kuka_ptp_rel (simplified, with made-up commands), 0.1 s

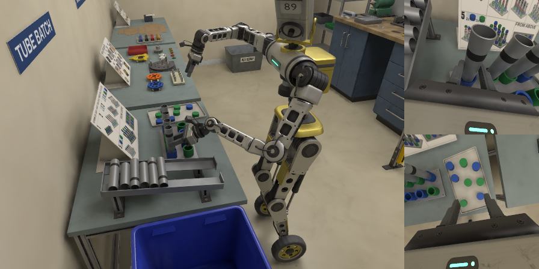R joints 96 77 -90 110 81 -74 30, 473 -362 1067, 42 3 -91, 7 -100 0, 56. L joints 29 21 -46 93 -8 -47 48, 599 87 921, 89 -17 -42, -19 -98 0, 34. Torso joints 466. Base. Camera 576 1165 1665, -9 -83 -55, -99 13 -4

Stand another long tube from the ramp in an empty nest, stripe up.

L: PTP_REL {A1 -0.16, A2 -0.11, A3 0.01, A4 -0.30, A5 -0.27, A6 0.32, A7 0.12}
L: GRIP(0.0)
